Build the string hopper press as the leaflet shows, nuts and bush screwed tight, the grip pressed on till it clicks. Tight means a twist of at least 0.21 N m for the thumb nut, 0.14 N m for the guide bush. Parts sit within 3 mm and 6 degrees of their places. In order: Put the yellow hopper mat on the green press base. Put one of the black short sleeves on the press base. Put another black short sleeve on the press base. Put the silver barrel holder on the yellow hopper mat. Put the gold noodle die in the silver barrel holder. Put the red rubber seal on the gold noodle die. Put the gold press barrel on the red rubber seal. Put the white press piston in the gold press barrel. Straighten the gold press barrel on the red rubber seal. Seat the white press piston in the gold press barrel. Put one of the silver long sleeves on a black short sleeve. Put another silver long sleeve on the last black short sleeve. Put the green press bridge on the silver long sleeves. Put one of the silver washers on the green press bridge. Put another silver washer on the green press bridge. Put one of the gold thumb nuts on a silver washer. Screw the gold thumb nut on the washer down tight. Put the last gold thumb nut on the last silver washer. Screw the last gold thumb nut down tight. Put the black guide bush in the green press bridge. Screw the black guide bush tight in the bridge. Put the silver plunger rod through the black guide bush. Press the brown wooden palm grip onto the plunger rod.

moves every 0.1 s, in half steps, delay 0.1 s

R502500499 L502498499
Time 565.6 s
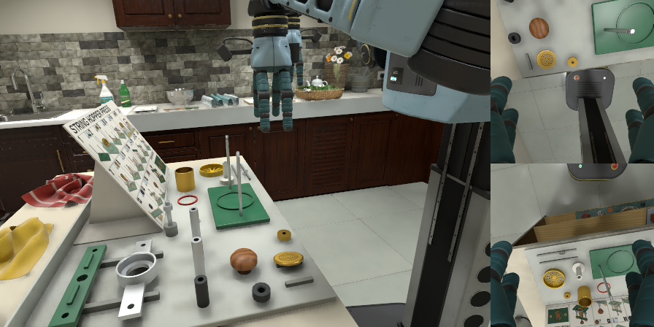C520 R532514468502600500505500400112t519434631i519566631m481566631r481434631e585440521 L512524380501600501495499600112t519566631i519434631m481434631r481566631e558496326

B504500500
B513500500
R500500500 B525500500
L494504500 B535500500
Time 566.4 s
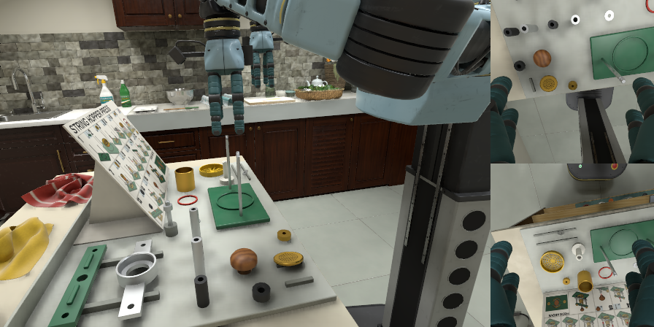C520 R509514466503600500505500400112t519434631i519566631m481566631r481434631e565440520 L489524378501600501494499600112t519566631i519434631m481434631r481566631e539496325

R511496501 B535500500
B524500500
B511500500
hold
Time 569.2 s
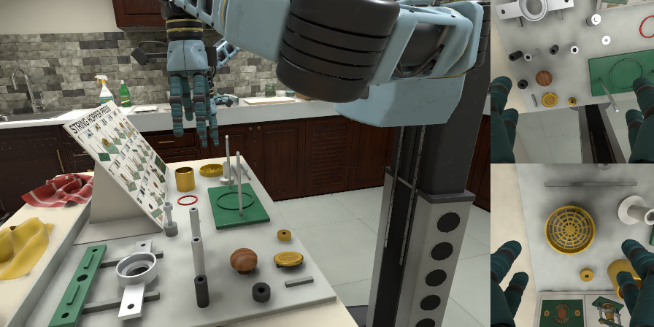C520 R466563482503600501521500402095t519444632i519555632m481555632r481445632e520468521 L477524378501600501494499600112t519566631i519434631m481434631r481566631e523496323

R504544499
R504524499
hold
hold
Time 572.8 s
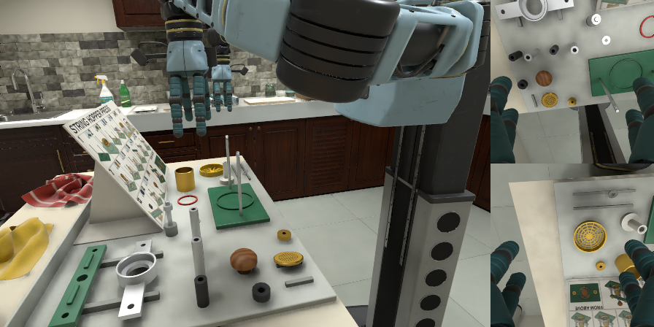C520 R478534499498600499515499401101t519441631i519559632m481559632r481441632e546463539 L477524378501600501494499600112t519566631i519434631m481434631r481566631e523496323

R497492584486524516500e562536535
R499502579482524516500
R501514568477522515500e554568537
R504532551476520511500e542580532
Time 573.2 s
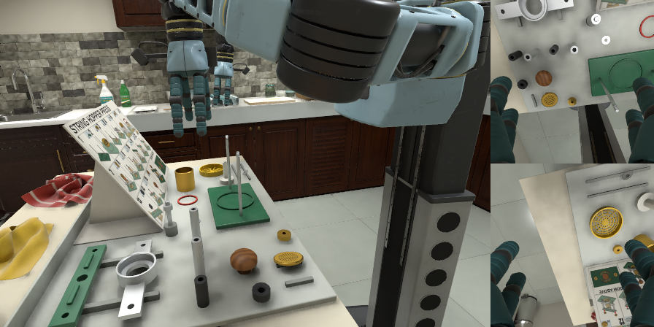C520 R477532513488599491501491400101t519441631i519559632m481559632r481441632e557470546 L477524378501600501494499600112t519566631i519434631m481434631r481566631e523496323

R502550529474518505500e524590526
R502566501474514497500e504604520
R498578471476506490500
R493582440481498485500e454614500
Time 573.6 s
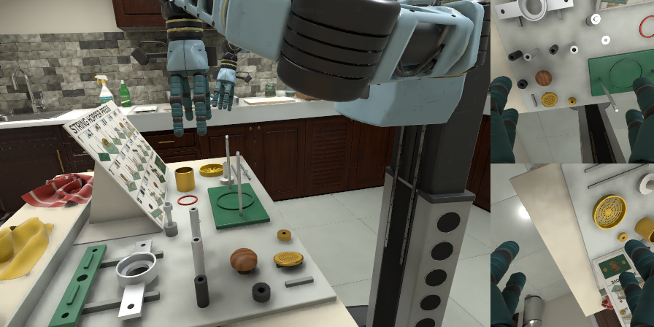C520 R477539519482596477491475404101t519441631i519559632m481559632r481441632e563485551 L477524378501600501494499600112t519566631i519434631m481434631r481566631e523496323

R488576414487490483500e435600489
R483564395495482483500e416580476
R479548388504476486500e403554467
R477534388513472488500e399532460
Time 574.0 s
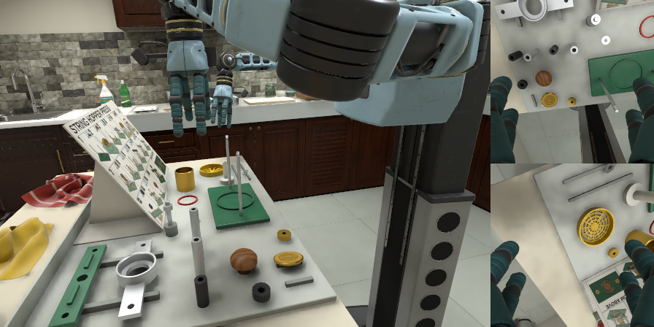C520 R475553507492594467492467406101t519441631i519559632m481559632r481441632e554502550 L477524378501600501494499600112t519566631i519434631m481434631r481566631e523496323

R478520400519470493500e400512455
R480508414526472497500e406494454
R480500431529474500500e417480455
R481494447530478502500e427470456
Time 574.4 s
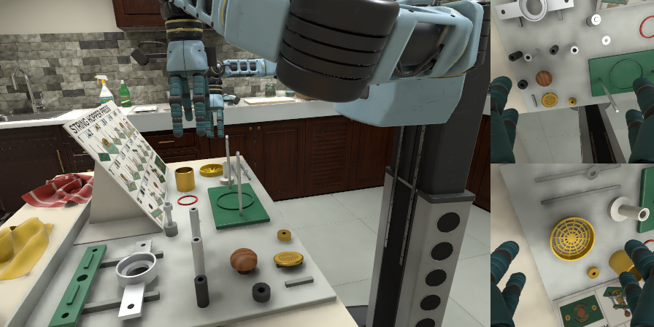C520 R471558490503597476506476403101t519441631i519559632m481559632r481441632e538505543 L477524378501600501494499600112t519566631i519434631m481434631r481566631e523496323

R483490463530480504500e439466459
R485488477526484505500
R488488487522490504500e466474474
R492490492516494504500
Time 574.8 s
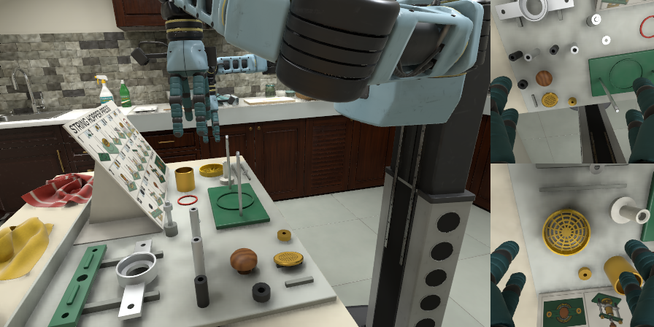C520 R468557483504600494518493402101t519441631i519559632m481559632r481441632e527500536 L477524378501600501494499600112t519566631i519434631m481434631r481566631e523496323

hold
R499496498504498501500
R502498499
hold
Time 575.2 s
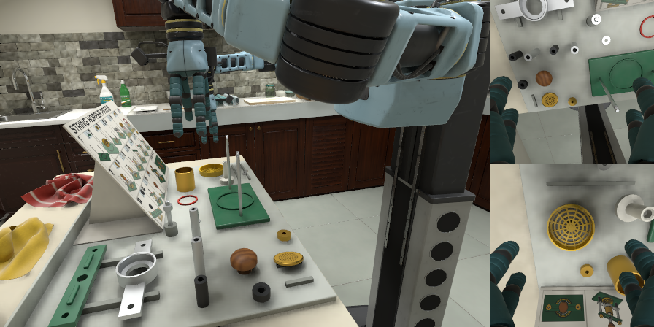C520 R466556482502600501521500402101t519441631i519559632m481559632r481441632e524498534 L477524378501600501494499600112t519566631i519434631m481434631r481566631e523496323

hold
R504514499
R504534499
R503560497
R501580498
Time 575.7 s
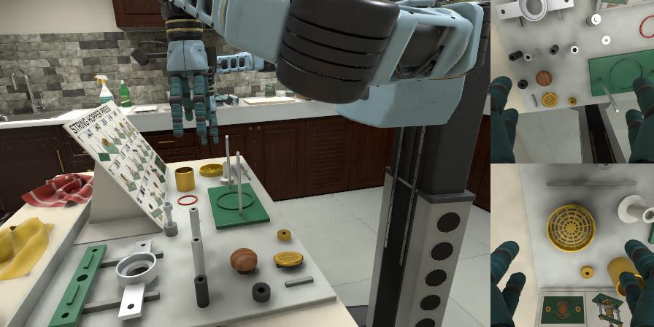C520 R467558482502600501521501402101t519441631i519559632m481559632r481441632e524499534 L477524378501600501494499600112t519566631i519434631m481434631r481566631e523496323

R501594498
R500598500
R502590499
R504578501e495522489
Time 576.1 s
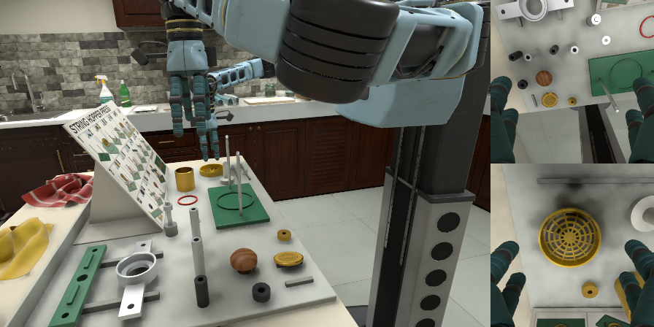C520 R466573482503600501521501402101t519441631i519559632m481559632r481441632e523504532 L477524378501600501494499600112t519566631i519434631m481434631r481566631e523496323

R504560499
R506542498
R504524499
hold
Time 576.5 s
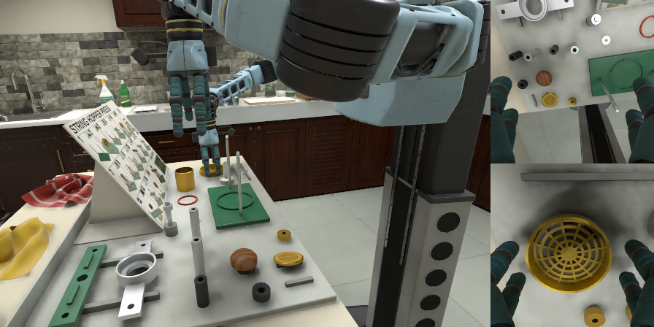C520 R467585482503600501521501402101t519441631i519559632m481559632r481441632e522508530 L477524378501600501494499600112t519566631i519434631m481434631r481566631e524496323

hold
hold
hold
Rt500505500i500496499m500496499r500504499
hold
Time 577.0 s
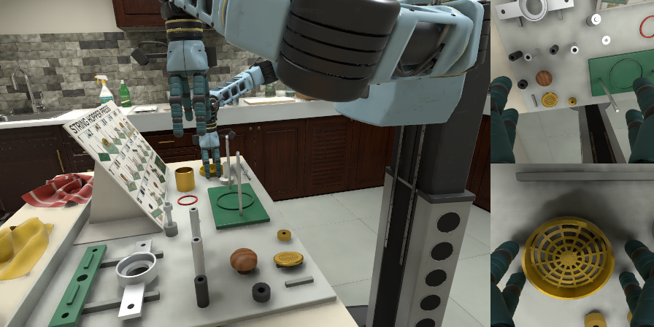C520 R467586482502600501521501402101t519441631i519559632m481559631r481441632e522508531 L477524378501600501494499600112t519566631i519434631m481434631r481566631e524496323

Rt500505500i500496500m500496500r500504500
Rt500505500i500495500m500495500r500505500
Rt500505500i500494500m500494500r500506500
Rt500505500
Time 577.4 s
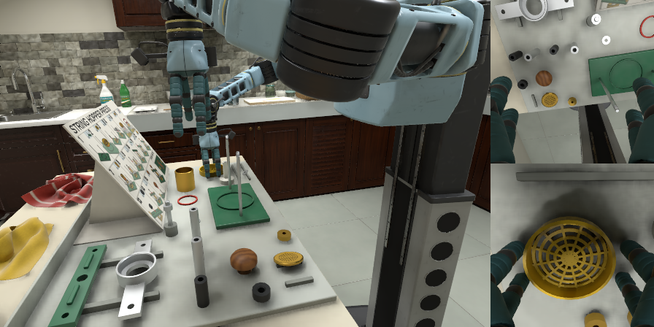C520 R467586482502600501521501402089t519448631i519553631m481553631r481447631e522508531 L477524378501600501494499600112t519566631i519434631m481434631r481566631e524496323

Rt500505500i500495500m500495500r500505500
Rt500505500i500495500m500495500r500505500
Rt500501500i500499500m500494500r500506500
Rm500499500r500505500
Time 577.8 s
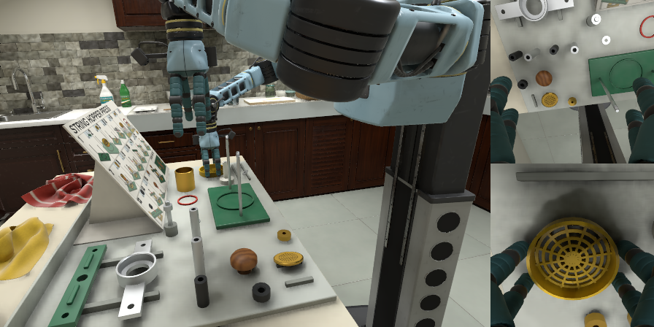C520 R467586482502600501521501402081t519452631i519549631m481548631r481453631e522508531 L477524378501600501494499600112t519566631i519434631m481434631r481566631e524496323

Rt500503501i500495501m500496501r500503501
Rt500508501i500488501m500489501r500510501
Rt500513500i500481500m500481500r500516500
Rt500513499i500480499m500480499r500519499
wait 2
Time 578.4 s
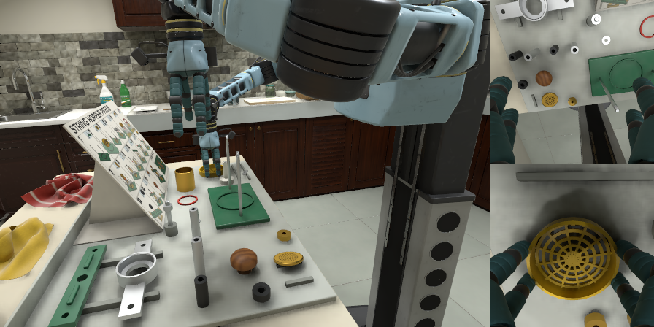C520 R467586482502600501521501402078t519454631i519548631m481547631r481455631e522508531 L477524378501600501494499600112t519566631i519434631m481434631r481566631e524496323

R502478499
R504456499
R505426495
R507408490
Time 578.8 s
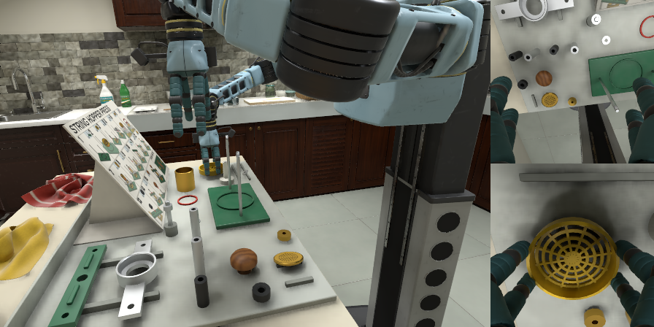C520 R467583482502600501521501402078t519454631i519547631m481547631r481455631e523507531 L477524378501600501494499600112t519566631i519434631m481434631r481566631e524496323

R511394480
R516388475
R518386468
R521388463
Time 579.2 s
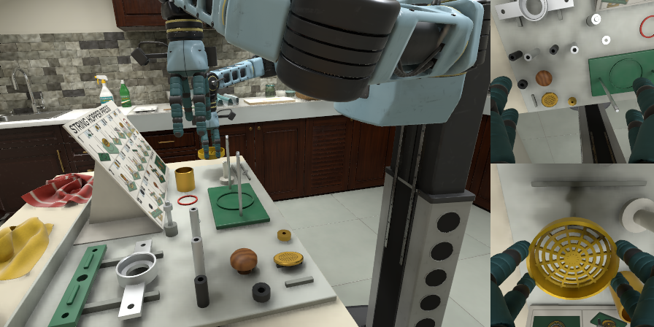C520 R469564479502600501521501402078t519454631i519547631m481546631r481455631e523500533 L477524378501600501494499600112t519566631i519434631m481434631r481566631e524496323

R520388461e485460490
R522388461
R523396456
R524410445
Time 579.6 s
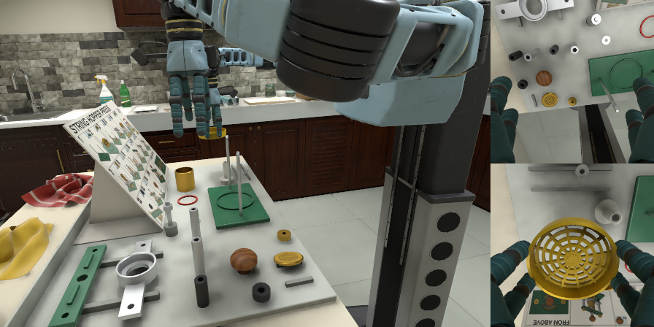C520 R472546472501600501521501402078t519454631i519547631m481546631r481455631e521494531 L477524378501600501494499600112t519566631i519434631m481434631r481566631e523496323

R528432430
R531452417
R535472403
R538484392
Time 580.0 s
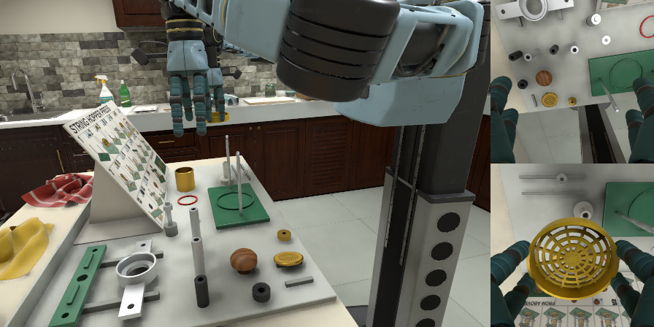C520 R475535463502600501521501402078t519454631i519547631m481546631r481455631e517491526 L477524378501600501494499600112t519566631i519434631m481434631r481566631e523496323

R539492387
R538496385
R539496387e462486417
R539496389
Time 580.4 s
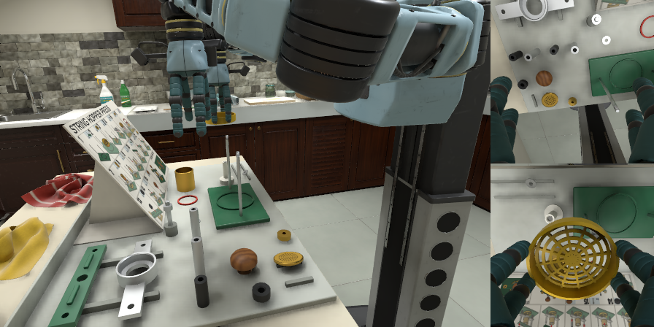C520 R481533444502600502521501402077t519454631i519547631m481546631r481455631e510489514 L477524378501600501494499600112t519566631i519434631m481434631r481566631e523496323

R540502397
R537512409
R527534428
R517556450
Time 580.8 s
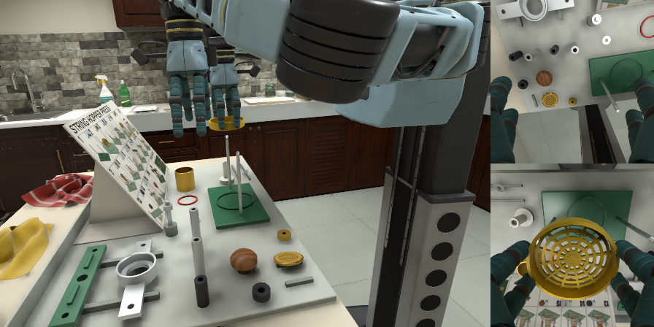C520 R488534426502600502521501402077t519454631i519547631m481546631r481455631e505487500 L477524377501600501494499600112t519566631i519434631m481434631r481566631e523496323

R509582473
R504602491
R500612500
R501614502
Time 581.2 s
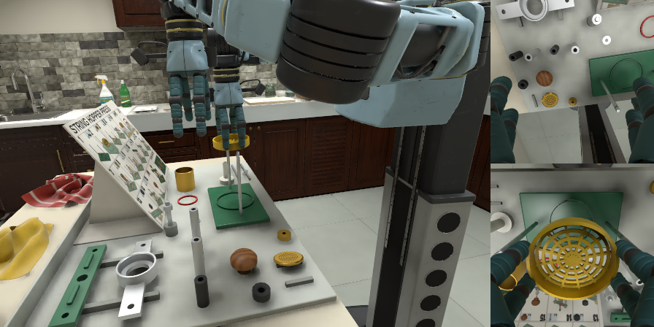C520 R489546419502600502521501402077t519454631i519547631m481546631r481455631e503492494 L477524377501600501494499600112t519566631i519434631m481434631r481566631e523496323

R501606502
R501594502
R502572501
R503552503
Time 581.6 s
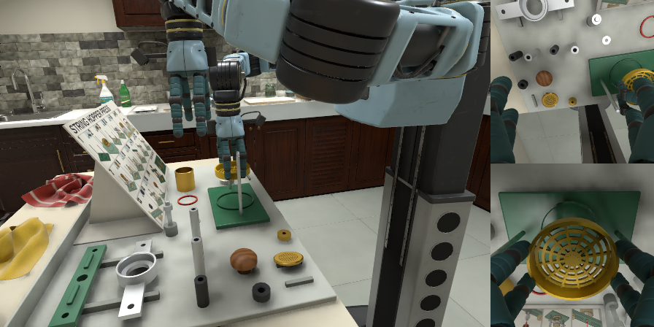C520 R489566419503600502521501402077t519454631i519547631m481546631r481455631e503502494 L477524377501600501494499600112t519566631i519434631m481434631r481566631e523496323

R503530503
hold
hold
hold
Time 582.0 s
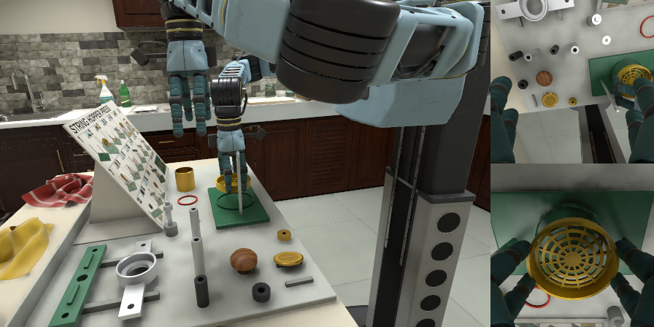C520 R489571419502600501521501402077t519454631i519547631m481546631r481455631e503504494 L477524377501600501494499600112t519566631i519434631m481434631r481566631e523496323

hold
hold
Rt499512501i501481500m501482500r501517499
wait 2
Ri501481500m501482499r501517499
hold
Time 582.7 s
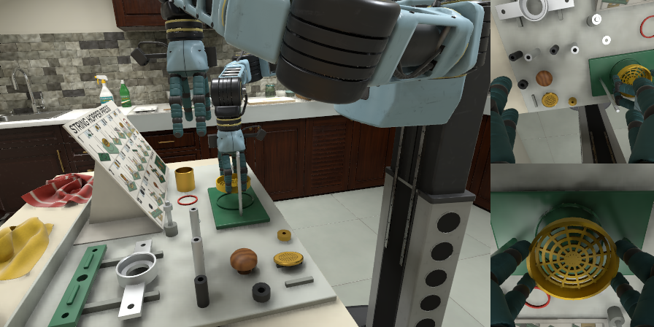C520 R489571419502600501521501402077t519454631i519547631m481546631r481455631e503504494 L477524377501600501494499600112t519566631i519434631m481434631r481566631e523496323

R502500501
R505510503i501481500m501482499r501517499
R506524507i501481500m501482500r501517499
R507538509i501481500m501482500r501517499
R505548509i501481500m501482500r501517499
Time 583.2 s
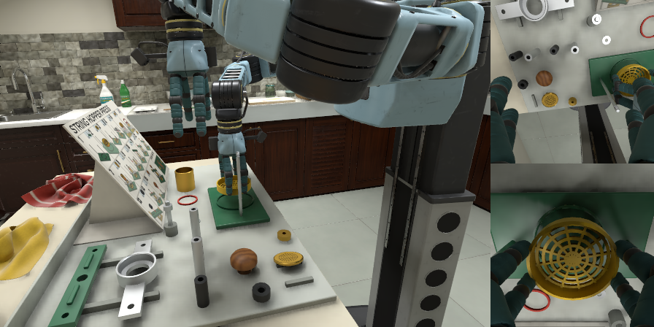C520 R490574420502600501521501402077t519454631i519547631m481546631r481455631e504505494 L477524377501600501494499600112t519566631i519434631m481434631r481566631e523496323

R504542507i501481499m501482499r501517499
R504534505i501481499m501482499r501517499
Ri501481499m501482499r501517499
R502508501i501481500m501482500r501517499
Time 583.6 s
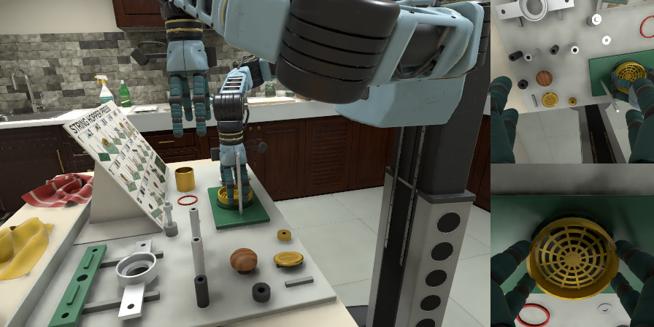C520 R490580420502600501521501402077t519454631i519547631m481546631r481455631e504508494 L477524377501600501494499600112t519566631i519434631m481434631r481566631e523496323

Ri501481500m501482500r501517499
Ri501481500m501482500r501517499
Ri501481499m501482499r501517499
Ri502481499m502482499r502517499
R502500501i502481499m502482499r502517499
R502504501i502481500m502482500r502517499
R502506501i502481500m502482500r502517499
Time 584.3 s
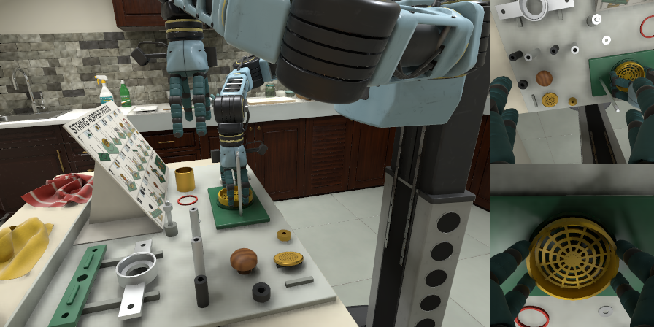C520 R490581420502600501521501402077t519454631i519547631m481546631r481455631e504509494 L477524377501600501494499600112t519566631i519434631m481434631r481566631e523496323

R502508501i502481500m502482500r502517499
R502508501i502481499m502482499r502517499
R503510503i502481499m502482499r502517499
R503510503i502481499m502482499r502517499
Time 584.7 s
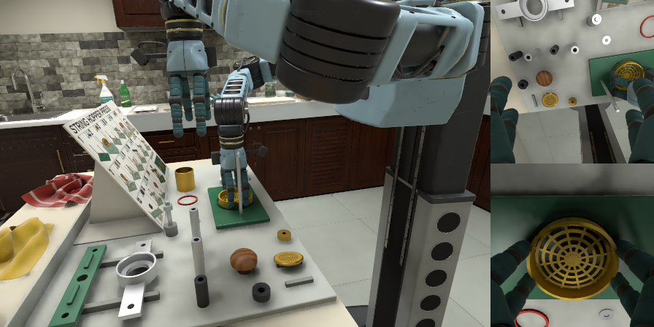C520 R490583420502600501521501402077t519454631i519547631m481546631r481455631e504509494 L477524377501600501494499600112t519566631i519434631m481434631r481566631e523496323

R502498501i502481500m502482500r502518499
R502498501i502481500m502482500r502517499
Ri502481500m502482500r502517499
Ri502481500m502482499r502517499
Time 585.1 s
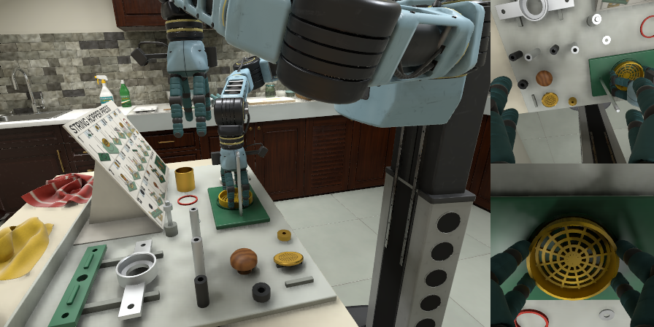C520 R490583420502600501521501402077t519454631i519547631m481546631r481455631e504509494 L477524377501600501494499600112t519566631i519434631m481434631r481566631e523496323

Ri502481500m502482499r502517499
Ri502481499m502482499r502517499
Rt499509500i501486500m501486500r501513500
R503500503t500503500i500495500m500495500r500504500
Rt500499500i500501500m500501500r500499500
Rt500497500i500503500m500503500r500497500
Rt500495500i500505500m500505500r500495500
Rt500491500i500508500m500508500r500490500
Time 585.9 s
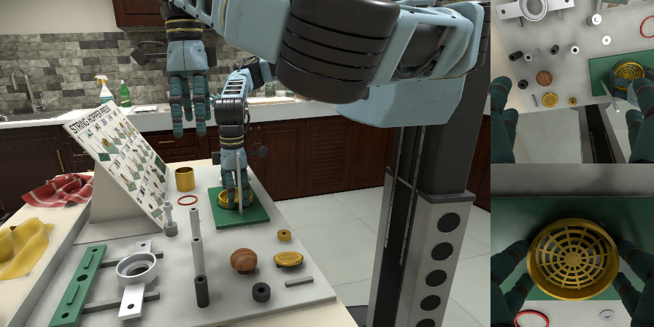C520 R490583421502600501521501402082t519451631i519550631m481549631r481452631e504509494 L477524377501600501494499600112t519566631i519434631m481434631r481566631e523496323

Rt500493500i500506500m500508500r500492500
Rt499496500i500503500m500504500r500495500
hold
hold
R502476501
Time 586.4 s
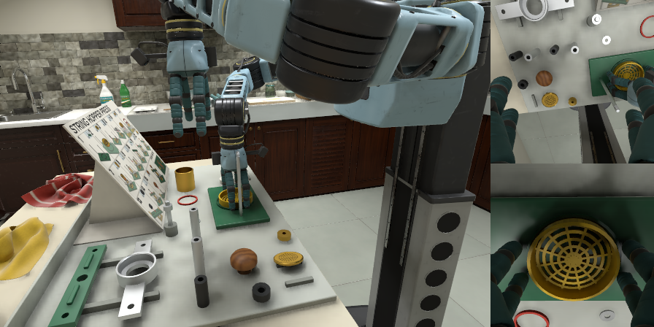C520 R490583421502600501521501402096t518444631i519556631m481556631r481445631e504509494 L477524377501600501494499600112t519566631i519434631m481434631r481566631e523496323

R502452501
R502418501
R501394504
R501378504
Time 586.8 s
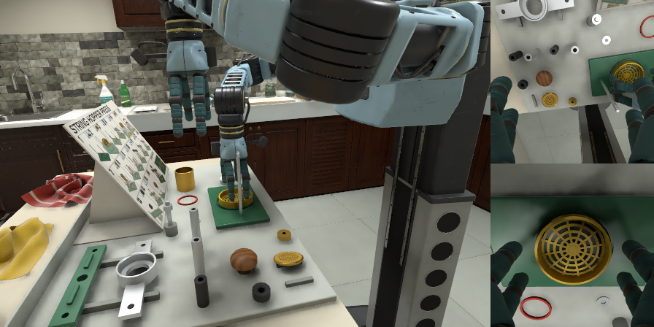C520 R490574421502600501521500402096t518444631i519556631m481556631r481445631e504506495 L477524377501600501494499600112t519566631i519434631m481434631r481566631e523496323

R503372503
R504370501
R502372501
R501374504
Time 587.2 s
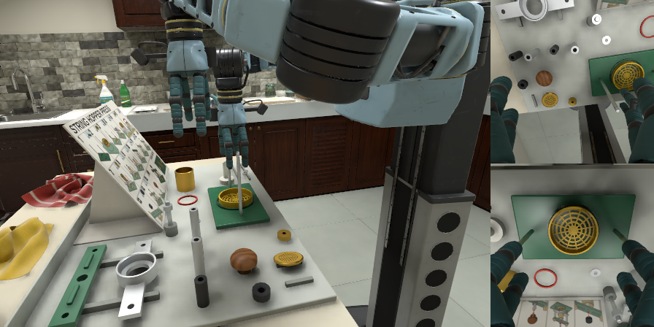C520 R490553421502600501521500402096t518444631i519556631m481556631r481445631e503497497 L477524377501600501494499600112t519566631i519434631m481434631r481566631e523496323

R499380511500498500500
R501402533500490500500
R502426558500480500500r500499500
R504452586501468498500
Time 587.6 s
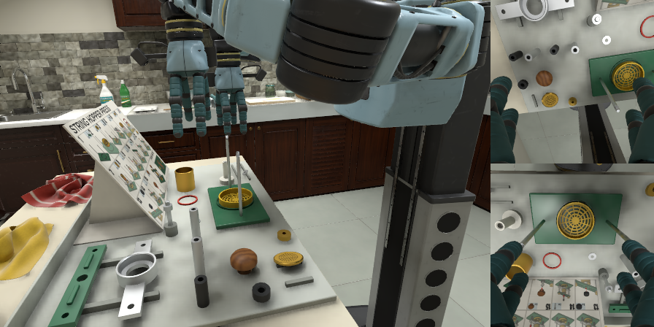C520 R490533425501600500526500403096t518444631i519556631m481556631r481444631e505488501 L477524377501600501494499600112t519566631i519434631m481434631r481566631e523496323

R503470607501462498500t500498500i500502500m500502500r500498500
R502484618502458499500
R501492622500458500500t500497500i500504500m500504500r500497500
R503496615499458502500
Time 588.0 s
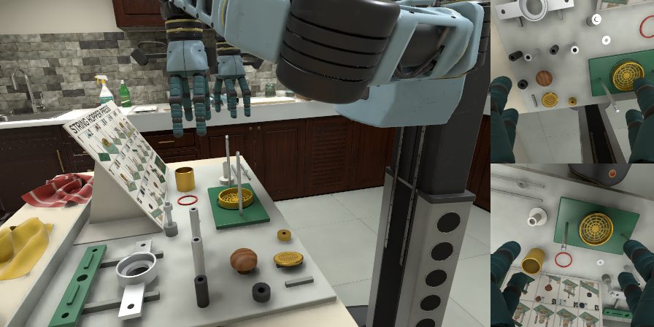C520 R490529441501600501544500410099t518442631i519557631m481557631r481443631e509488512 L477524378501600501494499600112t519566631i519434631m481434631r481566631e523496323

R505498607495460505500t500497500i500504500m500503500r500496500
R507500598492460508500i500502500m500502500
R509502591490460509500t500497500i500503500m500503500r500497500
R508504589490460509500r500498500
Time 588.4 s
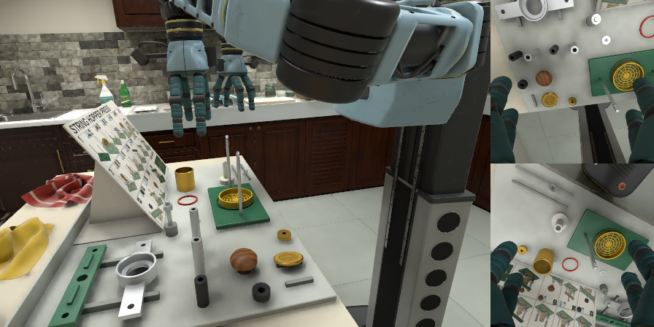C520 R491528458498600496564499424106t518439631i519561631m481561631r481438631e519490529 L477524378501600501494499600112t519566631i519434631m481434631r481566631e523496323

R510506587490460509500t500497500i500503500m500503500r500497500
R507506585490460509500
R507506585490460509500t500497500i500503500m500503500r500497500
R507506583490460509500
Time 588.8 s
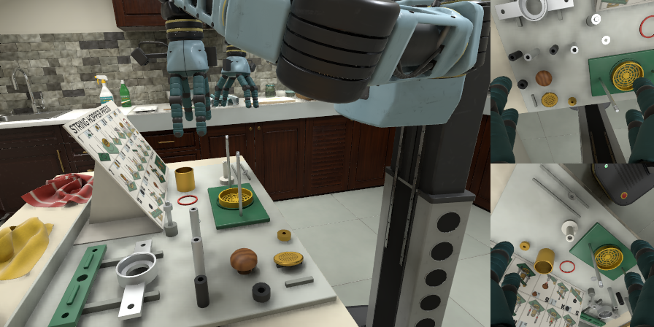C520 R492529473494599489581498441112t518435631i519565631m481564631r481435631e534493542 L477524378501600501494499600112t519566631i519434631m481434631r481566631e523496323

R506504581490462509500
R507504575490466507500
R506504567491470507500
R506502552493476506500
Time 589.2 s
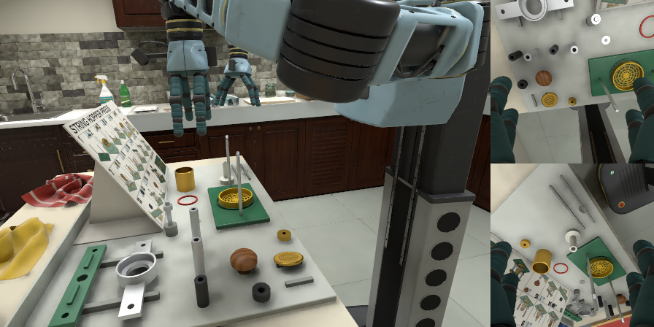C520 R493530486493598480592499460112t518434631i519566631m481566631r481434631e550494549 L477524378501600501494499600112t519566631i519434631m481434631r481566631e523496323

R506500538497482505500
R504498522
hold
hold
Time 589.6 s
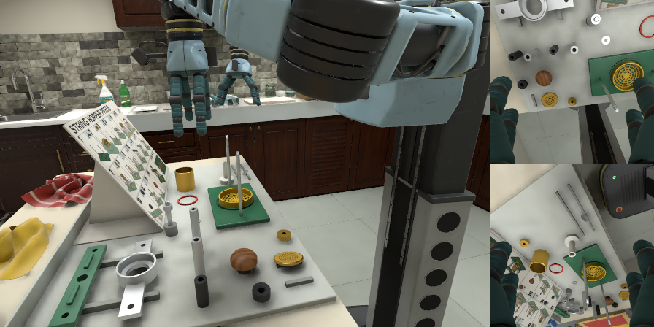C520 R493531492492597477595500469112t518434631i519566631m481566631r481434631e558494551 L477524378501600501494499600112t519566631i519434631m481434631r481566631e523496324

R502500499500500500500
hold
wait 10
L504504491500508500500t500497501i500504502m500504502r500496502
L504508484500516500500t500492503i500513504m500513504r500487504e509496487
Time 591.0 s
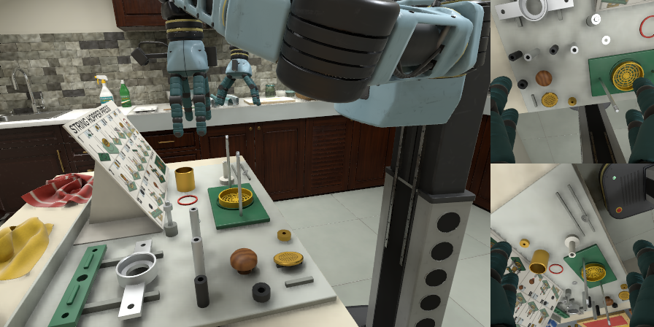C520 R493531493492597477595500469112t518434631i519566631m481566631r481434631e558494551 L477524378501600501495499600112t519566631i519434631m481434631r481566631e523496324

L504514472500526500500t500496501i500507502m500507502r500493502e517488479
Re498496501 L504518462500536500500t500487503i500520504m500520504r500480504e525484470
L504522455500542500500t500500498i500498497m500498497r500502497e529482469
L503522453500544500500t500501498i500496497r500504497
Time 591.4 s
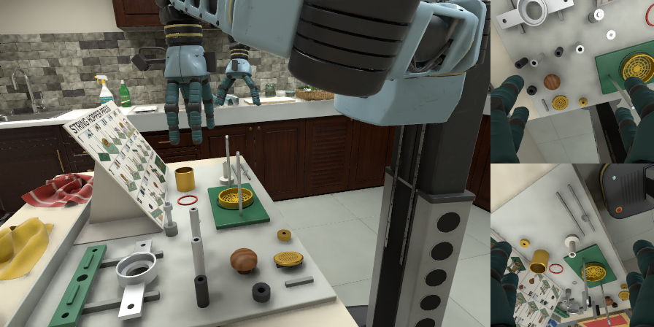C520 R493531493492597477595500470112t518434631i519566631m481566631r481434631e558493551 L477526373501600500511499599092t519556634i519448635m481448635r481552635e526495320

L503522451500544500500t500503497i500493496m500493496r500507496e529494471
L503522451500544500500t500498499i500499498m500499498r500501498
L505524453500544500500t500496499i500502499m500503499r500498499
L507526452500544500500t500495500i500504500m500504500r500496500
